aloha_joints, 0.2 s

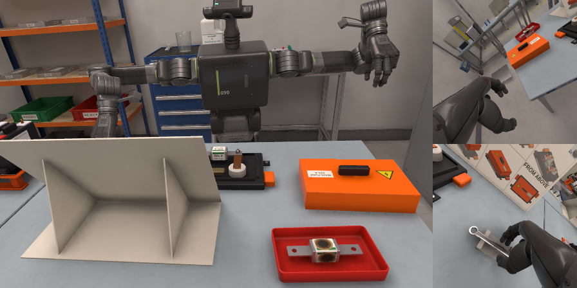R joints 133 87 -117 118 -103 71 -142, 438 -409 32, -14 1 -99, 99 -10 -14, 28, tips 15 25 124, 24 68 125, 6 68 125, -10 41 64, -22 40 58. L joints 128 100 -74 121 95 -96 22, 334 442 193, 0 0 -100, -100 0 0, 58, tips 15 -10 124, 24 -83 125, 7 -83 125, -10 -41 66, -21 -39 59. Torso joints 180. Base. Camera 1243 -34 467, -89 -5 -46, -1 100 -8
[2.241, 1.745, -1.288, 2.113, 1.666, -1.680, 0.380, 0.61, 0.015, -0.010, 0.124, 0.024, -0.083, 0.125, 0.007, -0.083, 0.125, -0.010, -0.041, 0.066, -0.021, -0.039, 0.059, 2.327, 1.526, -2.049, 2.052, -1.803, 1.247, -2.480, 0.29, 0.015, 0.025, 0.124, 0.024, 0.068, 0.125, 0.006, 0.068, 0.125, -0.010, 0.041, 0.064, -0.022, 0.040, 0.058, 0.180, 0.000, 0.000, 0.000]

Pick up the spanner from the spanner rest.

[2.241, 1.745, -1.288, 2.113, 1.666, -1.680, 0.380, 0.61, 0.016, -0.010, 0.124, 0.024, -0.084, 0.125, 0.007, -0.083, 0.125, -0.010, -0.041, 0.066, -0.021, -0.039, 0.059, 2.329, 1.598, -2.034, 2.118, -1.886, 1.200, -2.465, 0.29, 0.015, 0.025, 0.124, 0.024, 0.067, 0.125, 0.006, 0.068, 0.125, -0.010, 0.040, 0.065, -0.021, 0.040, 0.058, 0.180, 0.000, 0.000, 0.000]
